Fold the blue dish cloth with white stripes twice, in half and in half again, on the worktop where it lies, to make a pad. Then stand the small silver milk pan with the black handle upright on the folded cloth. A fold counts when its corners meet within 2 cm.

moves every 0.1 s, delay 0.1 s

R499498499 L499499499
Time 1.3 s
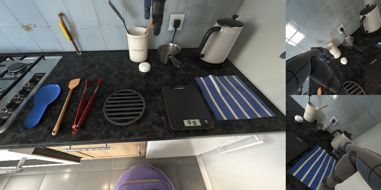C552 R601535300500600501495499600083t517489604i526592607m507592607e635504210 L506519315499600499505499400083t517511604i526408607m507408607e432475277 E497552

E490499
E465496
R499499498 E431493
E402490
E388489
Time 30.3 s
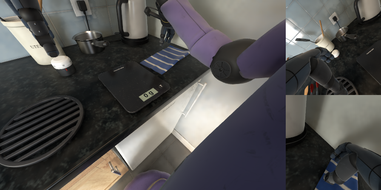C548 R527549392491599512561496579045t516510606i526571606m507571606e550526301 L454517301500600499565499424083t517511604i526408607m507408607e416461229 E460548

R500509512502498501500
R500511506
R500510504
R500506502
hold
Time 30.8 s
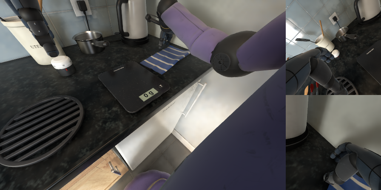C548 R527555398489599513559495581045t516510606i526571606m507571606e550524304 L454517301500600499565499424083t517511604i526408607m507408607e416461229 E460548

hold
R500498498501500500500
R500499498
R500499498501500501500
Rt501500500
hold
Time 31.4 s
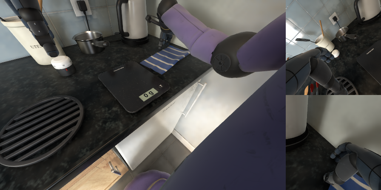C548 R527555399489598515559495581045t516510606i526571606m507571606e551524303 L454517301500600499565499424083t517511604i526408607m507408607e416461229 E460548

R502499496
R505500493
R507500492
R507500491
R507500492t498499500
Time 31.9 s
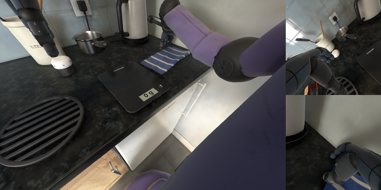C548 R529555396488598515559495581045t519510606i526571606m507571606e552526302 L454517301500600499565499424083t517511604i526408607m507408607e416461229 E460548

R506501493
Rt497499500
R502500497
Rt496499500
hold
Rt496499500
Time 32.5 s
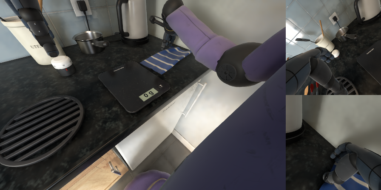C548 R531555395488598515559495581045t518509606i526571606m507571606e554528300 L454517301500600499565499424083t517511604i526408607m507408607e416461229 E460548

hold
hold
R498487494499501498500
R497477487497503497500
R495475476496505496500t500500499
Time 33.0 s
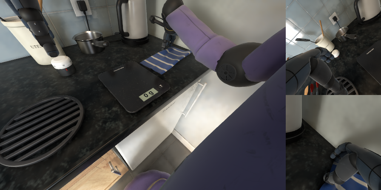C548 R530554394489598514559495580046t515509606i526571606m507571606e553528300 L454517301500600499565499424083t517511604i526408607m507408607e416461229 E460548

R494482466494506495500t502500500
R493489461493506495500
R494493461493506496500
R495496465494506496500
R496497473495505497500t500501500
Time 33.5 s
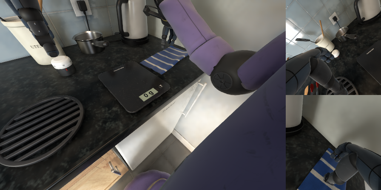C548 R528546377498600504567498574046t516509606i526571606m507571606e549530295 L454517301500600499565499424083t517511604i526408607m507408607e416461229 E460548

R498497484
hold
hold
hold
R500508499500499500500
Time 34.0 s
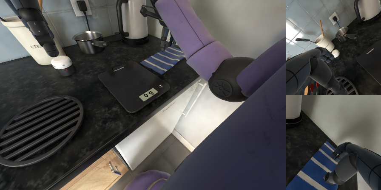C548 R527546370501600500570500571046t516509606i526571606m507571606e548532292 L454517301500600499565499424083t517511604i526408607m507408607e416461229 E460548

R499517499
R499518499500499500500
R499513499
R500510499
R500508499
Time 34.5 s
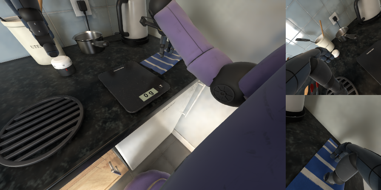C548 R526553370501600500569500572045t516509606i526571606m507571606e548533290 L454517301500600499565499424083t517511604i526408607m507408607e416461229 E460548

R500504498
hold
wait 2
R500499499
R500501499
R500501499t500504500i500497500m500498500
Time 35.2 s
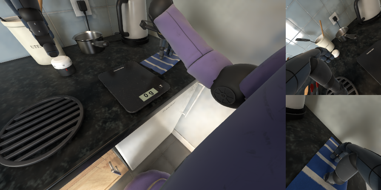C548 R526555370501600500569500572045t516509606i526571606m507571606e548534289 L454517301500600499565499424083t517511604i526408607m507408607e416461229 E460548

R501502499t501514499i500491499m500495500
Rt502524496i500484497m500491499
R501502498t502526494i500482495m500490498
Rt502522494i500483495m500491498
Rt501511497m500494500
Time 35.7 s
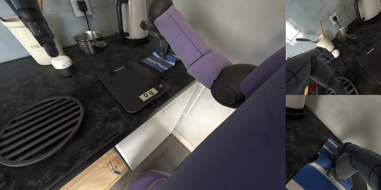C549 R528560369500600500570500572015t518529603i526559605m507560605e550537288 L455520300500600499564499423083t517511604i526408607m507408607e417465228 E460548

R500500498t500500501i500494499m500499501
R500501499t499496503i500498501m500501502
Rt499495502i500499501
Rt499495502m500502502
R500502498t499495502i500500501
Rt499493502i500502502m500503502
Rt500497502
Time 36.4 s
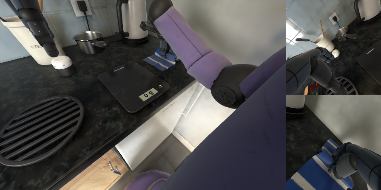C549 R528560369501600501570499572006t517531604i526553605m507553605e550537288 L455520300500600499564499423083t517511604i526408607m507408607e417465228 E460548

Rt501507498i500495498m500499500
Rt502516494i500489496m500495499
R501502499t502517493i500487495m500494498
Rt501515494
Ri500488495m500496499
Rt502515493m500495499
Rt502516493i500487494
Rm500494498
R500502498
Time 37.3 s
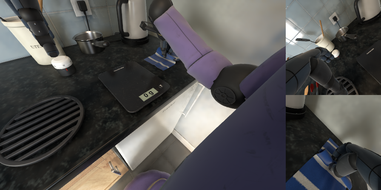C549 R528560369501600500570499572000t518537603i526550605m507550605e550537288 L455520300500600499564499423083t517511604i526408607m507408607e417465228 E460548

Ri500487494
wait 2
R501488499500499501500
R501477498500499502500
R501470499501500503500i500486494m500493498
R500469498501500502500t502517492
R499467499502499502500
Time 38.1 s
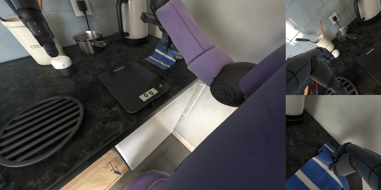C548 R526549370498600501569501573000t518537603i526550605m507550605e548533290 L454517301500600499565499424083t517511604i526408607m507408607e416461229 E460548

R498467499502499502500t502518492i500486493
R497468499502499502500m500493497
R496469498501498502500
R496471498501498502500
R496475498502499501500
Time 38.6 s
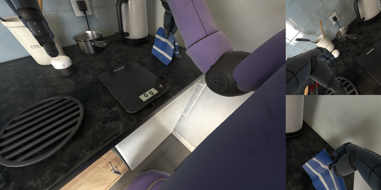C548 R525532370494600504567501574000t518536604i526549606m507549606e545529295 L454517301500600499565499424083t517511604i526408607m507408607e416461229 E460548

R498485498
hold
hold
hold
hold
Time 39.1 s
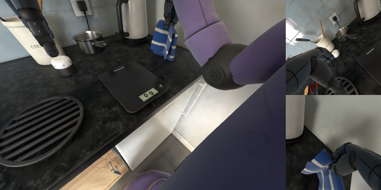C548 R524526370493600505566501575000t518537604i526549606m507549606e544527297 L454517301500600499565499424083t517511604i526408607m507408607e416461229 E460548

hold
hold
hold
hold
hold
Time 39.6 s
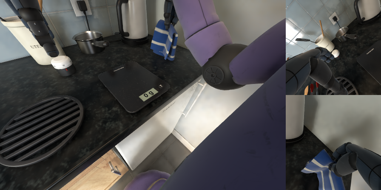C548 R524526370493600505566500575000t518537604i526549606m507549606e544527297 L454517301500600499565499424083t517511604i526408607m507408607e416461229 E460548

hold
hold
hold
hold
hold
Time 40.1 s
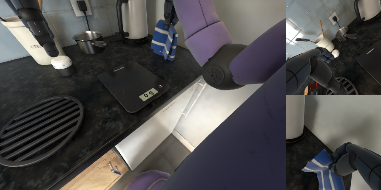C548 R524526370493600505566500575000t518537604i526549606m507549606e544527297 L454517301500600499565499424083t517511604i526408607m507408607e416461229 E460548

hold
hold
hold
hold
hold
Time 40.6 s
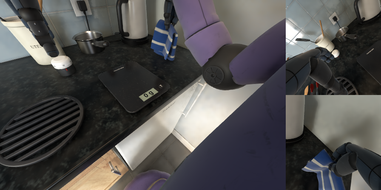C548 R524526370493600505566501575000t518537604i526549606m507549606e544527297 L454517301500600499565499424083t517511604i526408607m507408607e416461229 E460548

hold
hold
hold
hold
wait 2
R489494490501500501500
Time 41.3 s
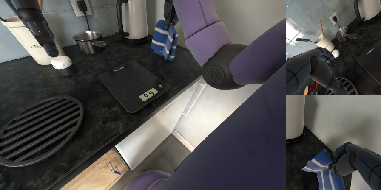C548 R524526370493600505566501575000t518537604i526549606m507549606e544527297 L454517301500600499565499424083t517511604i526408607m507408607e416461229 E460548

R478491480
R474491475501500501500e478501486
R475494474501500501500t502519491e474502480
R476496474501500501500e474502477
R478498475501500501500e478501478
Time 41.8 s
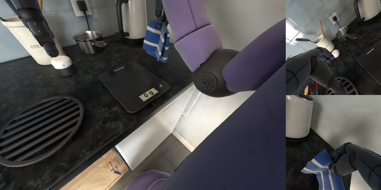C548 R514523361492599507566500575000t518537604i526549606m507549606e536528291 L454517301500600499565499424083t517511604i526408607m507408607e416461229 E460548

R483501480500500501500e484501483
R489504487498500502500
R502507501497499502500e503500502
R513509514496499503500e514500513
R520511521495499503500e517499518
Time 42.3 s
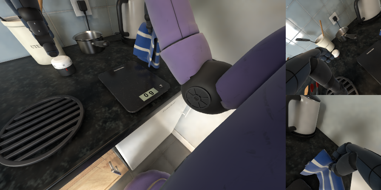C548 R506524353489599506566503575000t518537604i526549606m507549606e530529284 L454517301500600499565499424083t517511604i526408607m507408607e417461229 E460548

R521512522493499504500e513498517
R521514522492499506500e510496515
R521517522491499507500
R521519522490499508500
R520520521489499507500
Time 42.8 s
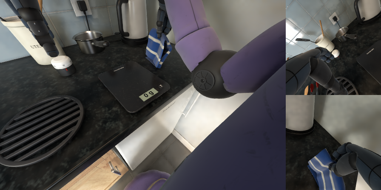C548 R517533365480598491563520575000t518537604i526549606m507549606e537528292 L454517301500600499565499424083t517511604i526408607m507408607e416461229 E460548

R519521519489499507500
R518521518490499507500
R516520517491500506500
R514518515491500506500
R512515512493499505500
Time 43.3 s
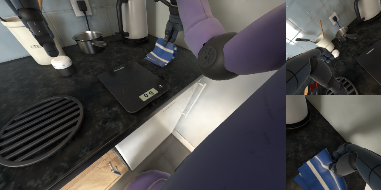C548 R527545376468590472558542570000t518537604i526549606m507549606e541523301 L454517301500600499565499424083t517511604i526408607m507408607e416461229 E460548

R511512510494499504500
R509511509495500504500
R508510507495500504500
R505505504497500502500
hold
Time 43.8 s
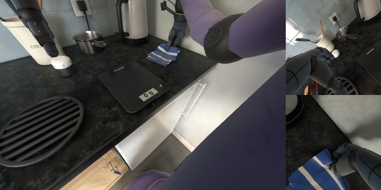C548 R531552381461584461554555564000t518537604i526549606m507549606e546517309 L454517301500600499565499424083t517511604i526408607m507408607e416461229 E460548

Ri500485493
R500498498
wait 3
Rt501514494i500489495m500495498
Rt500502499i500497498m500500499
Rt499491501i500504500m500505500
Rt499489502i500506501m500506501
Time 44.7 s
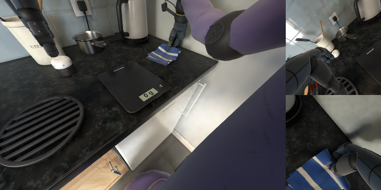C548 R532553382461583460553556563000t518536604i526550606m507550606e546517309 L454517301500600499565499424083t517511604i526408607m507408607e416461229 E460548

Rt499488502i500506501m500506501
Rt500494501i500503501m500503501
Rt500498500
Rt500497500i500502500m500502500
R501497499t500496500i500503500m500503500
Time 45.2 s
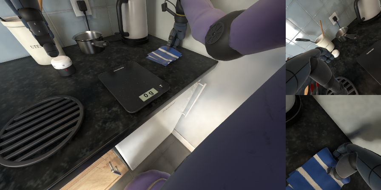C548 R532553382461583460553556563015t517525606i526556607m507556607e546517309 L454517301500600499565499424083t517511604i526408607m507408607e416461229 E460548

R501495500t500497500
R504489502t500497500i500503500m500503500
R507483505i500503500m500503500
R507478507501500499500t500497500i500503500m500503500
R504477506503500498500
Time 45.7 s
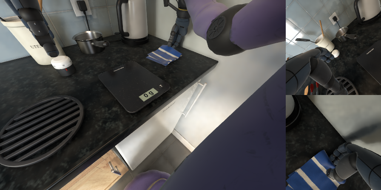C548 R534550384460583460553556563023t516521606i526560607m507560607e547515311 L454517301500600499565499424083t517511604i526408607m507408607e416461229 E460548

R496478502507499495500t500497500i500503500m500503500
R488482496511498492500t500497500e487507490
R482485492513497490500i500502500m500502500
R479487491514497489500t500497500i500502500m500502500
R478491490514497489500
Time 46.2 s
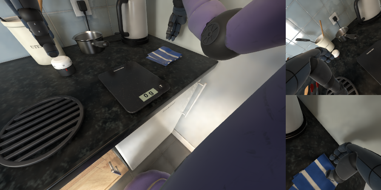C548 R530540384473593474557537573031t516517606i526564607m507564607e543516309 L454517301500600499565499424083t517511604i526408607m507408607e416461229 E460548

R478494490514497490500
R479498488513496490500
R478503486513495490500
R478506486513495490500
R478506486513495489500t501499500i500501499m500501499e503514483
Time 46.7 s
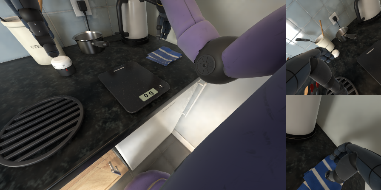C548 R519540379493600498555506583034t516515606i526565607m507565607e539524298 L454517301500600499565499424083t517511604i526408607m507408607e416461229 E460548

R478506485514495489500e509512488
R479506486514495490500i500501500m500501500e512510492
R481505487512495491500e511506496
R484504489509496493500e509503500
R491502493505498496500e506501502
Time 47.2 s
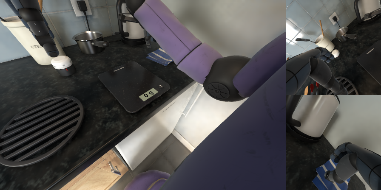C548 R508543373511597522546476585036t517515606i526566607m507566607e544531292 L454517301500600499565499424083t517511604i526408607m507408607e416461229 E460548

R497501497
hold
R500498499
R501498499500499500500t500499500i500501500m500501500
R500500500499496500500e506499504
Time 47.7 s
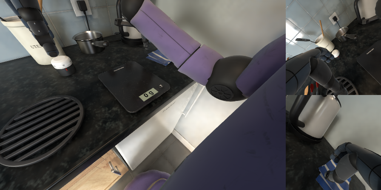C548 R506544373513596524545472585036t517515606i526566607m507566607e545531292 L454517301500600499565499424083t517511604i526408607m507408607e416461229 E460548

R499504501497491501500t500497500i500502500m500502500e514498508
R499506502495487502500e516499508
R499507503494485502500t500497500i500503500m500503500e514500506
R498508503494484502500
R498507504494485502500t500497500i500503500m500503500
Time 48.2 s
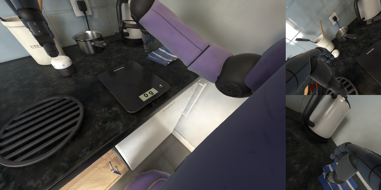C548 R506547374507598520529479593041t517512606i526568607m507568607e552531295 L454517301500600499565499424083t517511604i526408607m507408607e416461229 E460548

R499507503495488502500t500498500
R499508501496490501500i500501500m500501500
R500509500497494501500
R500509499
R500506499500499500500
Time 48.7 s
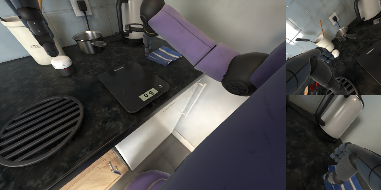C548 R505552375501599512510488599046t517510606i526571607m507571607e556531296 L454517301500600499565499424083t517511604i526408607m507408607e416461229 E460548

hold
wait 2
R501499499
R501500499
R501501500
hold
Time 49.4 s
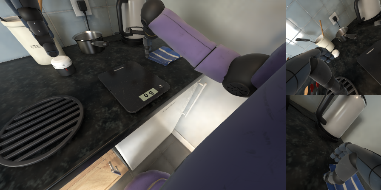C548 R505554376501599512509488599046t517510606i526571607m507571607e557531296 L454517301500600499565499424083t517511604i526408607m507408607e416461229 E460548

R501499500
R500499502
R500500505
R500500508
R501499510
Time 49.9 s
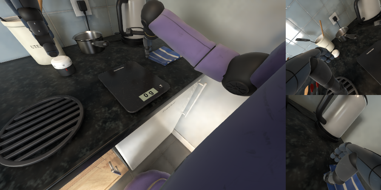C548 R505555377501599512509488599046t517509606i526571607m507571607e556531296 L454517301500600499565499424083t517511604i526408607m507408607e416461229 E460548

R502499510
R502499508
R501498504
hold
hold
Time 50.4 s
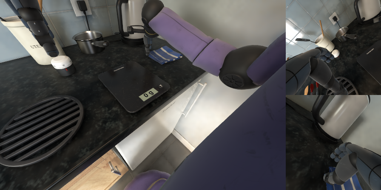C548 R505554382501599512509488599046t517509606i526571607m507571607e555529299 L454517301500600499565499424083t517511604i526408607m507408607e416461229 E460548

R501498496503505500500t500504500i500497500m500497500
R502498493505510499500t500506500m500498500
R501498492505512499500t500505500i500495500m500495500
R501498493504511499500t500505499i500496499m500498499
R501499495502510500500t501512498i500490498m500495499
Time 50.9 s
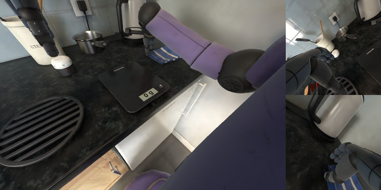C548 R506554381503599516518484597040t517513606i526569607m507569607e553530297 L454517301500600499565499424083t517511604i526408607m507408607e416461229 E460548

R501500496498509501500t501500500i500499500m500499500
R501500498492505502500t501508499i500493499m500496500
R501500500489502503500t500497501i500501501m500501501
R501499500492500503500t500507499i500494499m500497500
Rt500511498i500491498m500496499
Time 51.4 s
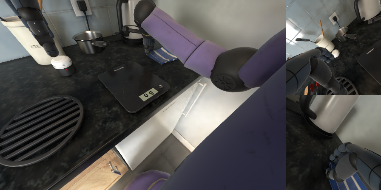C548 R506555379503600508532491594025t518521605i526562606m507562606e549529297 L454517301500600499565499424083t517511604i526408607m507408607e416461229 E460548

R500498499t500510498i500492498
Rt500504500i500495499m500498500
Rt500498501i500498500
hold
Rt500497501i500500501
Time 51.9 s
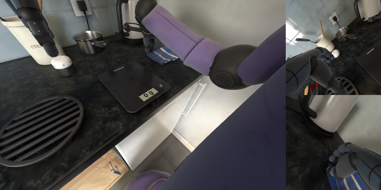C548 R506555379502600505532494595012t517529604i526557605m507557605e548528298 L454517301500600499565499424083t517511604i526408607m507408607e416461229 E460548

Rm500501501
Rt500498501
R501496499
R501492499
R500492498t500498500i500501500
R500494496501499499500t500495500i500503500m500503500
